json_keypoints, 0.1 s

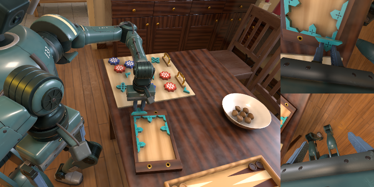R 310 -201 290, 0 0 -100, -18 -98 0, 110. L 392 199 70, -1 0 -100, -92 -40 1, 20. Base. Camera 495 -372 701, -13 72 -68, 97 25 8
{"right": {"points": [309.9, -201.2, 409.7, 321.9, -137.2, 289.8, 298.4, -265.1, 289.7]}, "left": {"points": [392.9, 198.6, 190.4, 373.5, 191.2, 70.5, 409.9, 207.0, 70.2]}, "base": [0.0, 0.0, 0.000]}

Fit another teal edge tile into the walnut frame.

{"right": {"points": [310.0, -201.6, 409.8, 321.9, -137.4, 289.9, 298.4, -265.3, 289.6]}, "left": {"points": [429.5, 146.9, 190.4, 414.1, 140.1, 70.4, 445.0, 153.1, 70.4]}, "base": [-0.1, 0.0, 0.000]}
